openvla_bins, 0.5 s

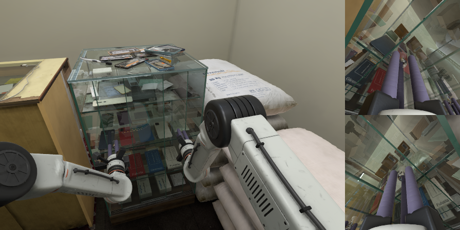R 40 91 944, -23 -51 83, 97 -12 20, 23. L -266 140 860, -29 -50 82, 48 -81 -33, 25. Camera 1192, 0 -85 -52

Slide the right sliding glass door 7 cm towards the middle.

128 127 128 127 129 127 105 128 128 129 128 128 128 106
